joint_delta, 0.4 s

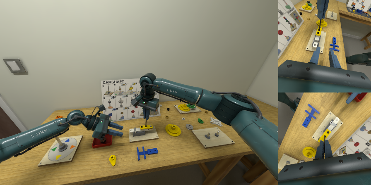R joints 89 17 -82 79 -93 98 -86, 510 -45 963, 1 0 -100, 53 85 0, 4. L joints 56 56 -66 108 -67 46 -52, 452 91 923, 11 -84 -53, -99 -14 0, 30. Torso joints 358. Base. Camera 121 -1 1315, 89 -1 -46, -1 -100 0

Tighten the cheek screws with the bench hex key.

R495500497499496495498496 B500500500
